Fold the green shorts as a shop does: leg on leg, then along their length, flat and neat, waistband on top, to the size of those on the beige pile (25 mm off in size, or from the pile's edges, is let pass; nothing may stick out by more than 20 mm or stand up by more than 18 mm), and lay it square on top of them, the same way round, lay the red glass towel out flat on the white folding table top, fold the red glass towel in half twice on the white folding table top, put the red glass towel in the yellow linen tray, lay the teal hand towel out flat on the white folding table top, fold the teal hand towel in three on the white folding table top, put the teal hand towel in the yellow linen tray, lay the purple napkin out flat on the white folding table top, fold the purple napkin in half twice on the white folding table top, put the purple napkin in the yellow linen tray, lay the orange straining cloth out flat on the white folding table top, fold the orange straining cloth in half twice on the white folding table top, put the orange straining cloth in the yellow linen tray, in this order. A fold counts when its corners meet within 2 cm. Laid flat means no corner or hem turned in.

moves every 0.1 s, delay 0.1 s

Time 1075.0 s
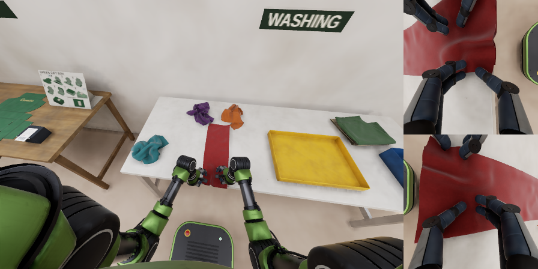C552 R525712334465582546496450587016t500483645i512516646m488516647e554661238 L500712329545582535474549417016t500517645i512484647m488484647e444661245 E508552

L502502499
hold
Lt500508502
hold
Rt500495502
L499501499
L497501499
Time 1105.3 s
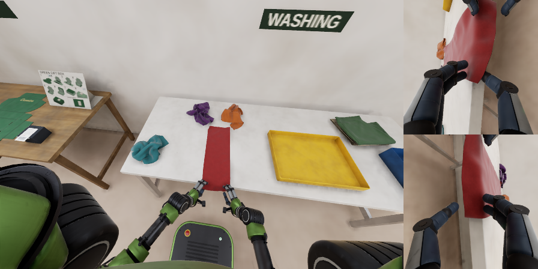C552 R533721311463539584505410544044t500469646i512529647m488530647e554651192 L502715318557538573495590457010t500514645i512487647m488487647e423653217 E508552

Lt500495500i500505500m500505500
Lt500495500i500505500m500505500
L500500499499499500500t500495500i500506500m500505500
Rm500499500 Lt500495500i500506500m500505500
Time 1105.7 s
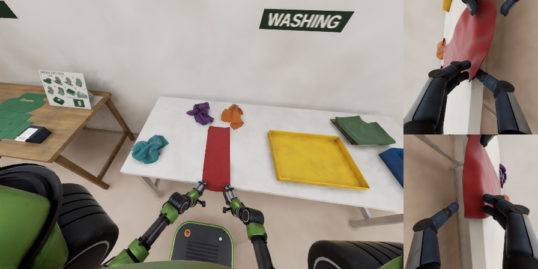C552 R533721311463539584505410544044t500469646i512529647m488530646e554651192 L502715318557539573495590457001t500509646i512492647m488491647e423653218 E508552

Lt500494499i500507499m500506499
L500500500t500498499i500507499m500508499
Lt500495498i500505498m500504498
Lt500489496i500509496m500508497
Lt500484493i500512494m500511495
Rm500499501 Lt500482491i500514493m500513494
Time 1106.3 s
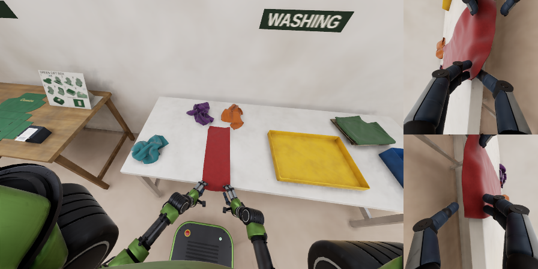C552 R533721311463539584505410544044t500469646i512529647m488530646e554651192 L502715318556539573495590456000t500510647i512494648m488493648e423653218 E508552

Rt500498500i500502500m500501501 L500500500
R501500502
R501501502500501500500t500496500i500504500m500503500 Lt500483492
R501503503m500503500
R500504502t500498500
R500504502
